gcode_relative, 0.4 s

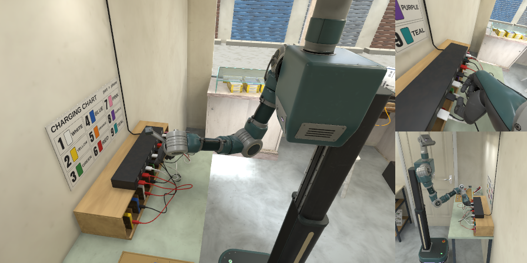R 515 -87 138, 47 4 -88, -1 -100 -5, 4, tips 18 33 106, 18 61 108, 6 43 74, -10 40 66, -22 39 60. Base. Camera 286 590 731, 8 -84 -54, -99 -12 3

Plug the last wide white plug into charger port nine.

G91 G1 X1.8 Y5.4 Z-10.3 A0.0 B0.0 C0.0 S3.0
